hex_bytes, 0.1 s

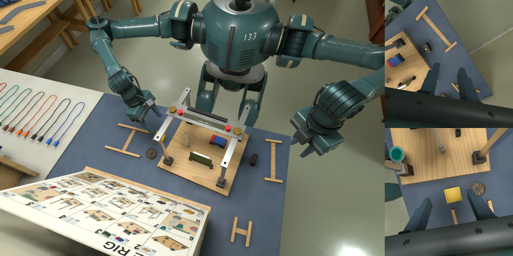R -186 663 430, 32 94 -12, -36 0 -93, 65. L 270 543 252, 0 100 0, 42 0 -91, 33. Base. Camera 805, -5 86 51, 100 6 0

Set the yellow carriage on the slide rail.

7798058DD8047AC7F8681800800800800800800B3B800800800
